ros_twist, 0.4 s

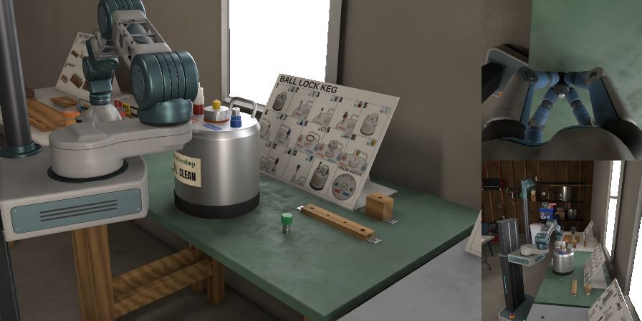R 172 495 34, 0 0 -100, 97 -25 0, 20, tips 0 -19 158, 19 0 158, 0 20 158, -20 0 158. Base. Camera -64 -1020 554, 39 86 -34, 91 -41 1

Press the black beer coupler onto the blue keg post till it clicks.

twist: {linear: {x: 0.001, y: -0.007, z: 0.013}, angular: {x: 0.01, y: 0.01, z: -0.01}}
gripper: {position: 0.003}
thumb: {thumb_x: 0.000, thumb_y: 0.029, thumb_z: -0.019}
index: {index_x: -0.048, index_y: 0.000, index_z: -0.035}
middle: {middle_x: 0.000, middle_y: -0.047, middle_z: -0.032}
ring: {ring_x: 0.047, ring_y: 0.000, ring_z: -0.034}
cmd_vel: {linear: {x: 0.000, y: 0.000}, angular: {z: 0.000}}
